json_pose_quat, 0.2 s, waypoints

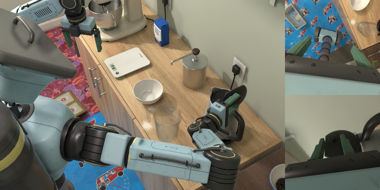R 449 -580 1092, 87 -49 -3, -9 -9 -99, 42. L 421 -7 1284, 0 0 -100, 0 -100 0, 110. Camera -395 -546 2056, 62 25 -75, 30 -95 -7
{"right": {"position": [0.449, -0.580, 1.092], "rotation": [0.313, -0.400, 0.596, -0.622], "gripper": 0.042}, "left": {"position": [0.421, -0.007, 1.284], "rotation": [0.000, 1.000, 0.000, 0.000], "gripper": 0.110}}

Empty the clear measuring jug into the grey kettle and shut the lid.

{"right": {"position": [0.462, -0.587, 1.092], "rotation": [0.310, -0.397, 0.598, -0.624]}, "left": {"position": [0.422, -0.007, 1.284]}}
